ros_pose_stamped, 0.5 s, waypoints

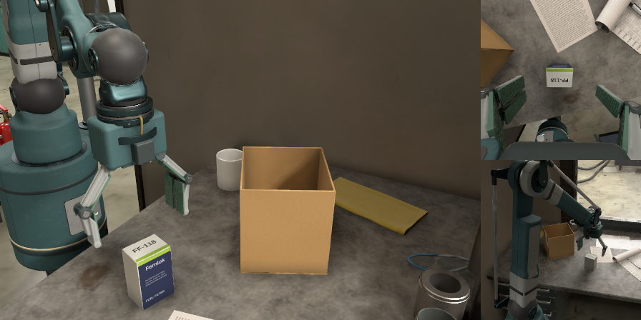R 614 -263 161, 0 0 -100, -31 -95 0, 156. Camera 1116 -763 622, -45 78 -44, 87 50 0
pose: {position: {x: 0.6143, y: -0.2634, z: 0.1614}, orientation: {x: 0.988, y: -0.154, z: -0.001, w: 0.002}}
gripper: {position: 0.1559}

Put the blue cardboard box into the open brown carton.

pose: {position: {x: 0.6171, y: -0.2622, z: 0.1497}, orientation: {x: 0.988, y: -0.154, z: -0.001, w: 0.000}}
